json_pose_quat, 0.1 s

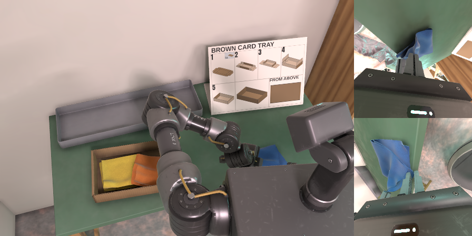R 361 -107 9, 49 35 -79, -64 -46 -61, 9. L 397 -21 65, 30 -50 -81, 82 -30 49, 2. Base. Camera -242 295 1203, 61 -2 -79, -6 -100 -2
{"right": {"position": [0.361, -0.107, 0.009], "rotation": [0.285, -0.843, 0.432, -0.147], "gripper": 0.009}, "left": {"position": [0.397, -0.021, 0.065], "rotation": [0.307, 0.806, 0.507, -0.004], "gripper": 0.002}, "base": [0.000, 0.000, 0.000]}

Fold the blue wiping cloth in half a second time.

{"right": {"position": [0.362, -0.106, 0.009], "rotation": [0.281, -0.844, 0.432, -0.145], "gripper": 0.006}, "left": {"position": [0.398, -0.021, 0.065], "gripper": 0.000}}
